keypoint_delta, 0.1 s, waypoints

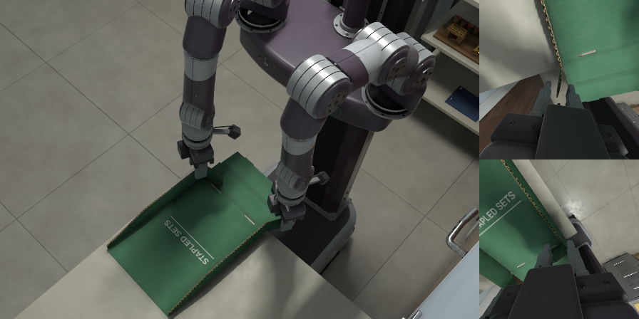R -39 1253 789, 0 100 0, -37 0 93, 32. L 174 1286 667, 0 100 0, -30 0 95, 32. Base. Camera 2192, 4 84 55, 100 -5 0

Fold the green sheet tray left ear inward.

R494500500507500503495500497 L500500500501501500501501500 B500499500
